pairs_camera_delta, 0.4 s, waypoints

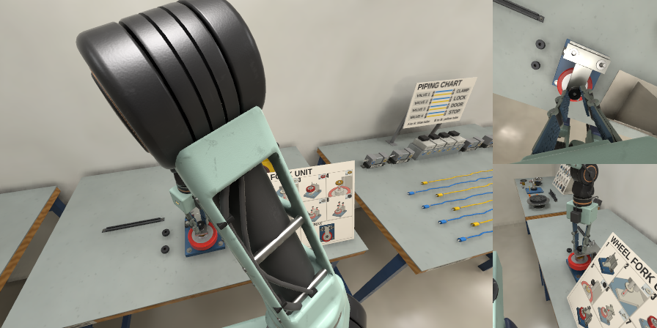R -152 193 662, 0 75 66, 65 -50 57, 26. Base. Camera 716, 0 -75 -66

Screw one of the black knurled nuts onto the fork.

position x=-1 y=+2 z=+2 rotation rx=+0.0 ry=-37.7 rz=-33.2 grip=+15 | base forward=-1 left=+1 turn_left=-0.1
